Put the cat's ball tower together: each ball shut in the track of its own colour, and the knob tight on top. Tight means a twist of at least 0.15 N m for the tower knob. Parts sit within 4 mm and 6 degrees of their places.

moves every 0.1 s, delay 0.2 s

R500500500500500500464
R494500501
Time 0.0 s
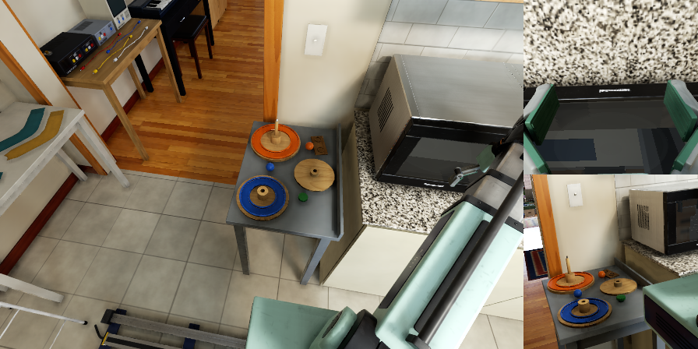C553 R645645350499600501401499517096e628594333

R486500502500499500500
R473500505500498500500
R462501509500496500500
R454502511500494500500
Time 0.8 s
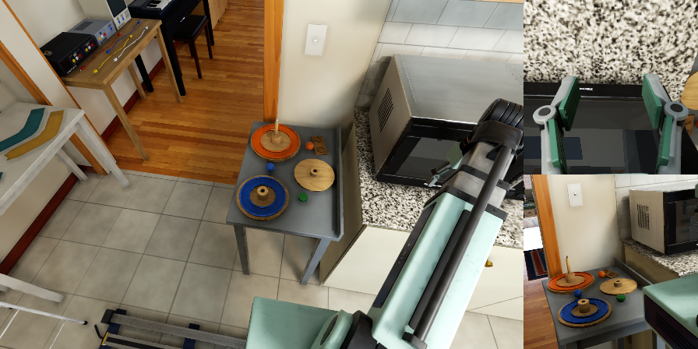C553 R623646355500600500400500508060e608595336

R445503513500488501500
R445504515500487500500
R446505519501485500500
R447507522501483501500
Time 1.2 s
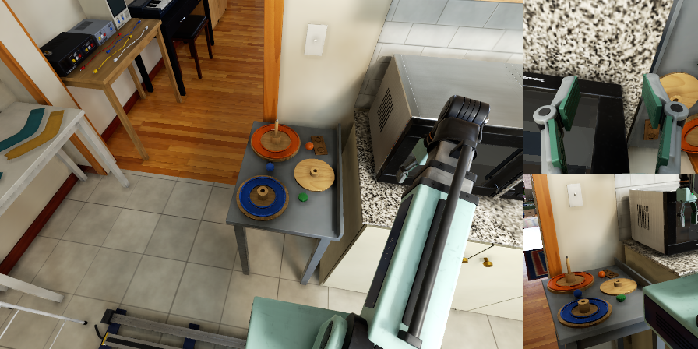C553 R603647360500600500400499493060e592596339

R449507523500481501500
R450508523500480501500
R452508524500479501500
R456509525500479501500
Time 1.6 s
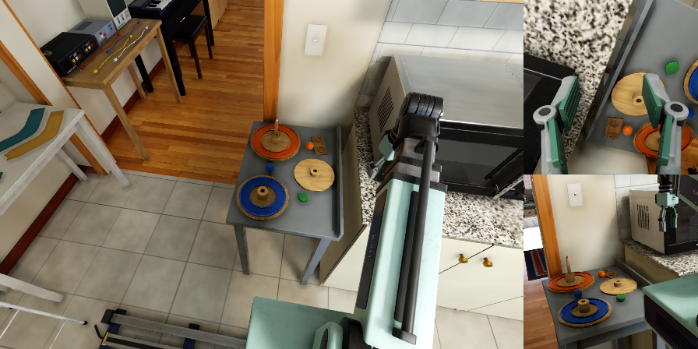C553 R585650369500600500404499471060e577598346

R461510528500479501500
R465511531500479500500
R467511534501479500500
R470511538501479501500
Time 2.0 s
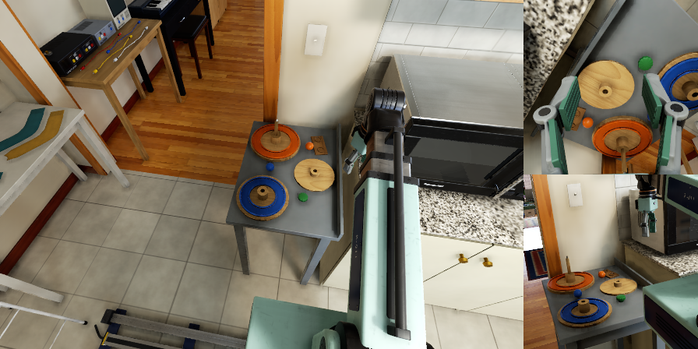C553 R570653378499600499415499447060e565601355

R473512542500479501500
R476512546500480501500
R478514549500480500500
R481516551501480500500
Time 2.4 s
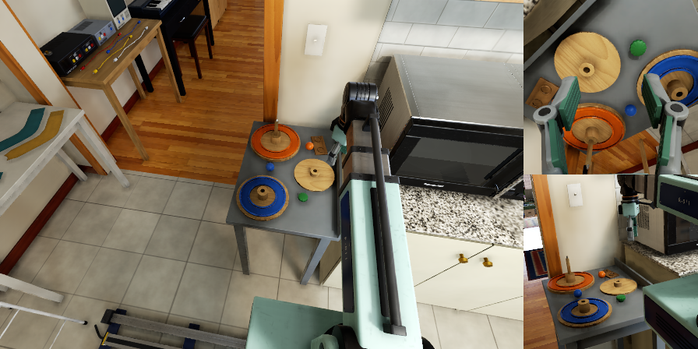C553 R559658395499600499434499425060e557604369

R484519553501480500500
R489520553500480501500
R494520553500479501500
R497520554500479500500
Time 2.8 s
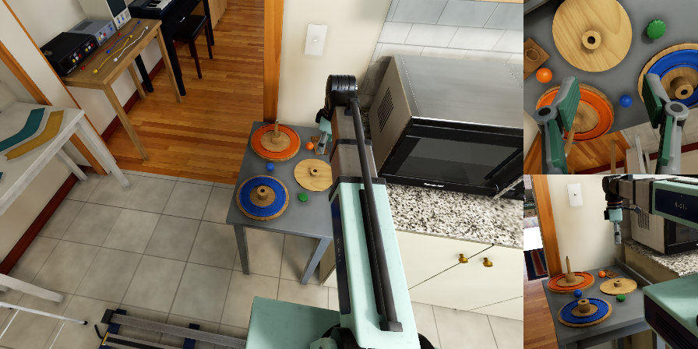C553 R554664412499600499452499412060e552609387

R498520555501480500500
R499520555501481500500
R500520554501482500500
R501519551500483500500
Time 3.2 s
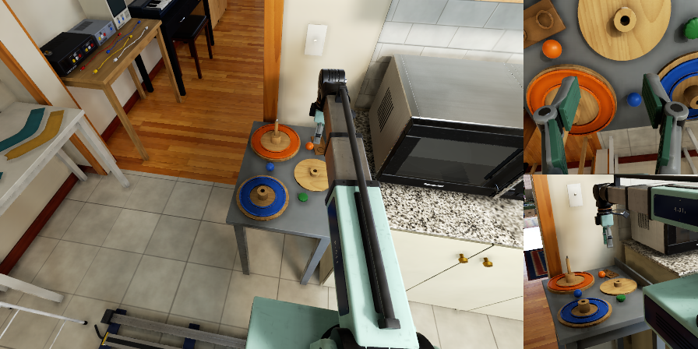C553 R553672434499600499478499402060e552615407

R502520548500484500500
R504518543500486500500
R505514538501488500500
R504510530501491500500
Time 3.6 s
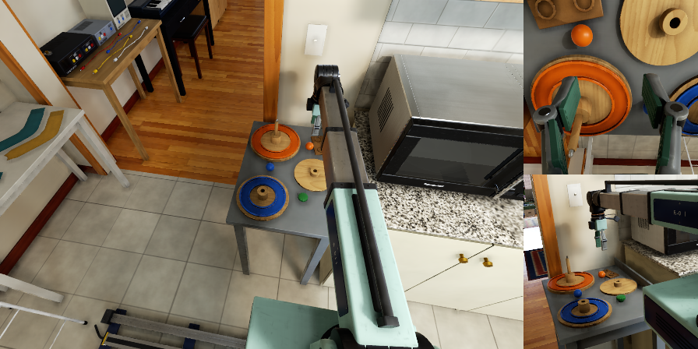C553 R554678449500600498496498400060e553621424

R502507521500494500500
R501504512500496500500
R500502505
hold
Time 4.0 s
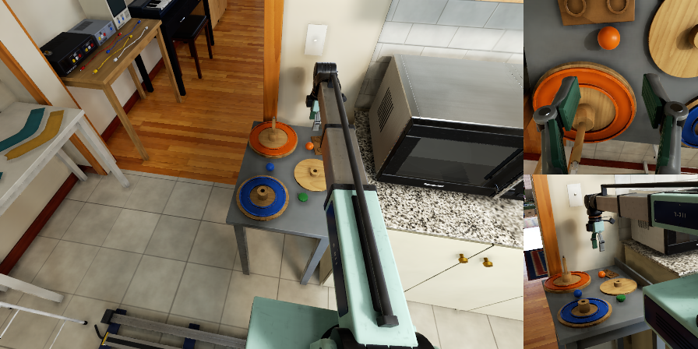C553 R555682458500600499506499400060e554624433

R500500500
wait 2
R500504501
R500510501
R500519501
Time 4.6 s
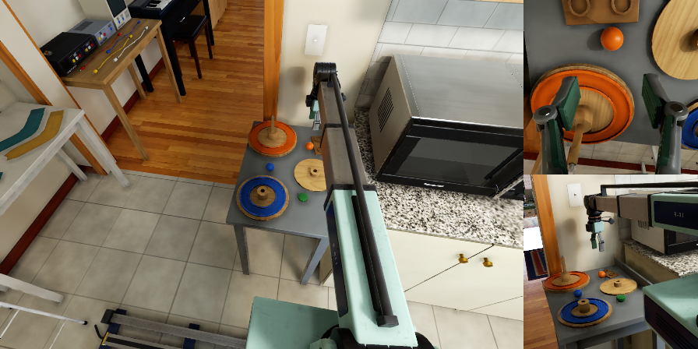C553 R555682458500600499506499400060e554624433

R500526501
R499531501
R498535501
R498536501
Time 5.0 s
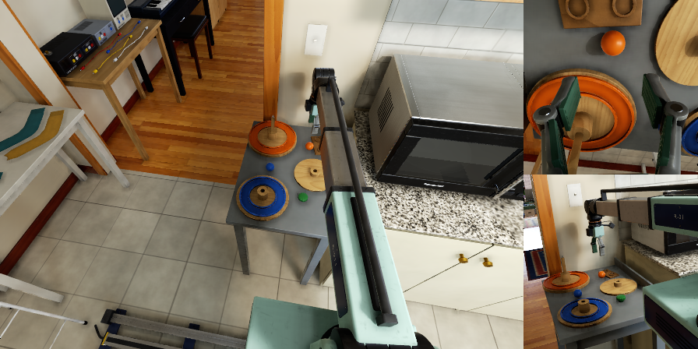C553 R555692459500600499506499400060e554632434

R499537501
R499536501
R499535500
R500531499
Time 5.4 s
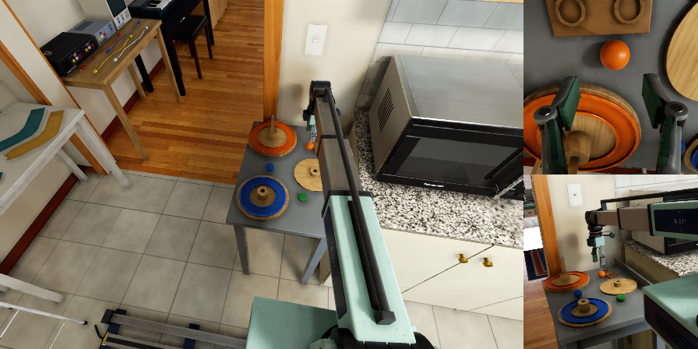C553 R555703459500600499506499400060e553643434

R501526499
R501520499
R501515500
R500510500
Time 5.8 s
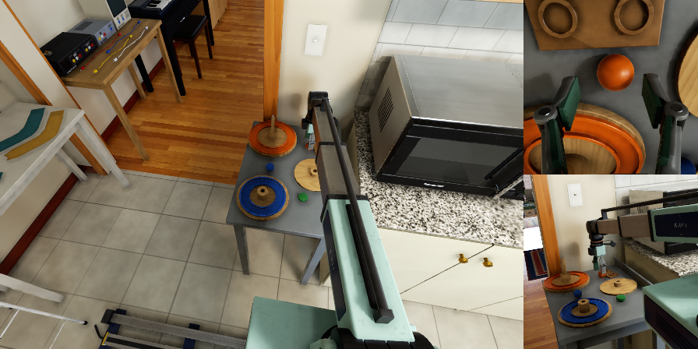C553 R555714459500600499506499400060e553652434

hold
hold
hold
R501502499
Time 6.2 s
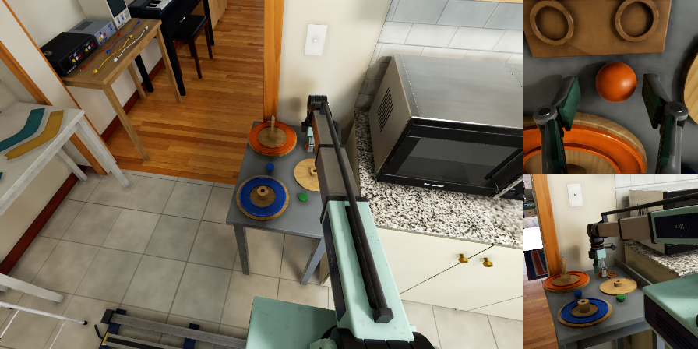C553 R555716459500600499506499400060e553654434

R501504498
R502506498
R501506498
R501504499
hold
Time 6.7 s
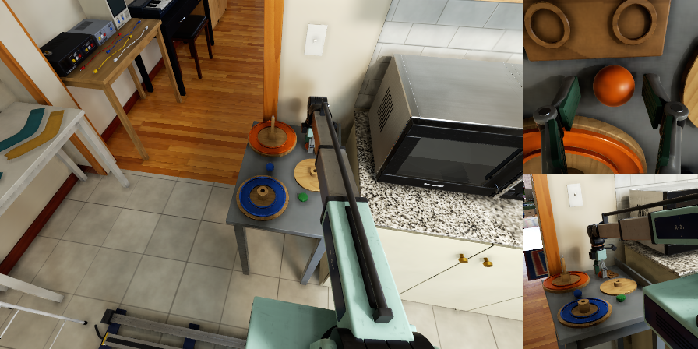C553 R555718458500600499506499400060e554656434

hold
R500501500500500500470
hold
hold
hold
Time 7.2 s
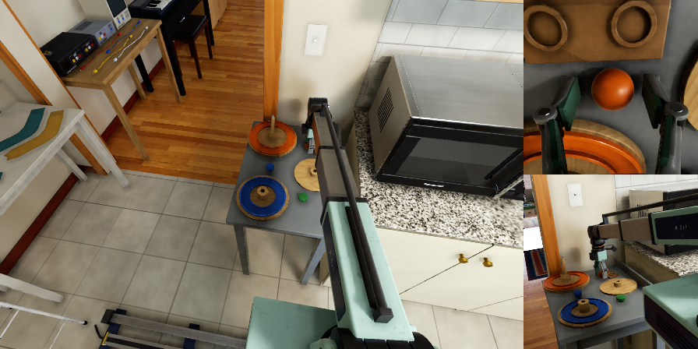C553 R555718458500600499506499400052e554656433

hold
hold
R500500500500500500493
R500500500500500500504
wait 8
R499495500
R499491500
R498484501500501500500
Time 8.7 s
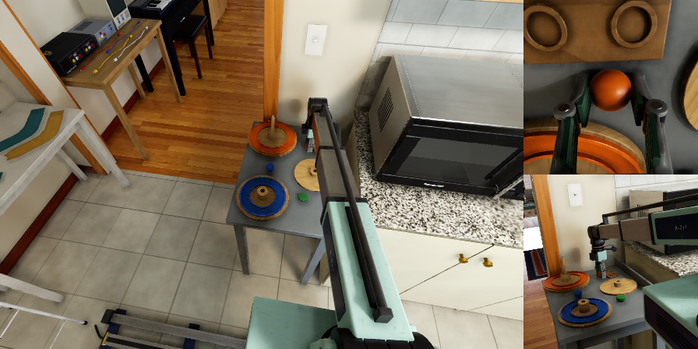C553 R555718458500600499506499400036e554656433

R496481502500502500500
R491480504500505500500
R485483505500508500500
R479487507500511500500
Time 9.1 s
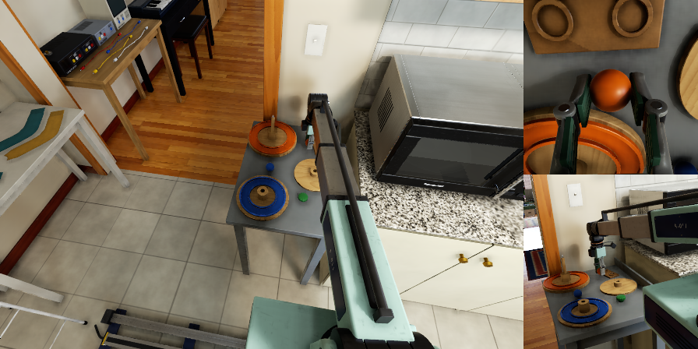C553 R554712458500600499503499400036e553651434

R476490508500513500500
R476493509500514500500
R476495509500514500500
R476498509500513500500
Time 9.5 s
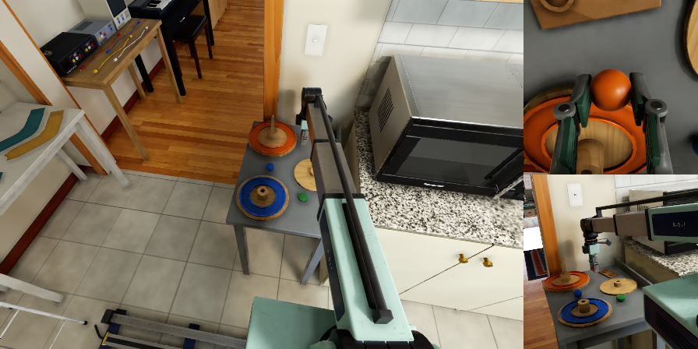C553 R545707462500600499486499401036e545647437

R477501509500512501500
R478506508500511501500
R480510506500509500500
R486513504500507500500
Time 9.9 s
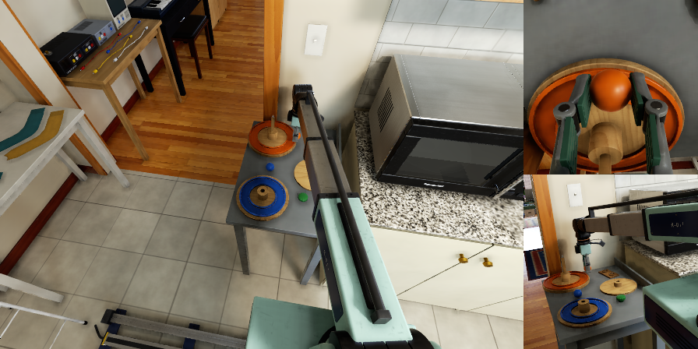C553 R537708464499600499473499404036e538647440

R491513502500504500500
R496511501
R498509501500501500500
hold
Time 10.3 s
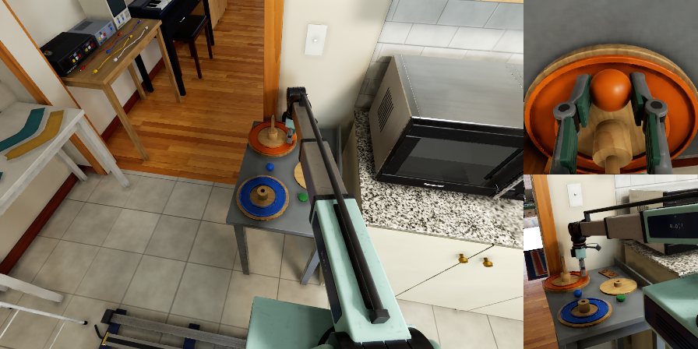C553 R534712466499600499467499406036e535651441

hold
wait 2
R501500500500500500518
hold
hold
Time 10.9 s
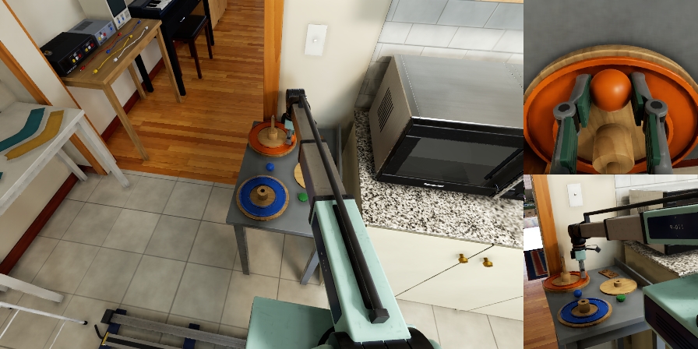C553 R533714466499600499466499406036e535652441

hold
hold
hold
hold
